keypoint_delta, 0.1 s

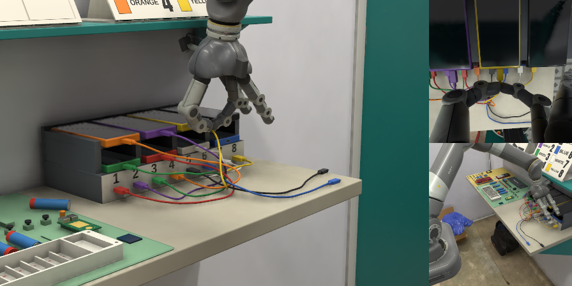R -9 251 1258, -13 97 19, 74 -3 67, 0, tips 0 -12 159, 30 122 160, 0 7 162, -30 124 158. Camera 352, 0 22 98, 100 1 0

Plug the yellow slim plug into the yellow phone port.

R494498507498500500498500500t500502498i500499500m500496497r500495504
